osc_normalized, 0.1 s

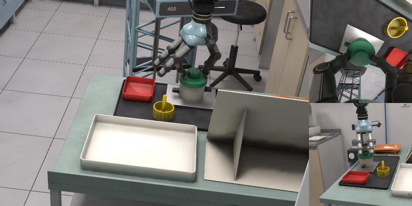R 651 -120 121, 0 0 -100, 1 -100 0, 53, tips 0 -40 176, 30 125 157, 0 37 178, -30 125 157. Camera 2030 -696 920, -80 26 -54, 26 96 8

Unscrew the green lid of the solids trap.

[0.001, 0.000, -0.003, 0.004, -0.001, -0.287, 0.31, 0.000, 0.000, 0.000, 0.000, 0.000, 0.000, 0.000, 0.000, 0.000, 0.000, 0.000, 0.000]
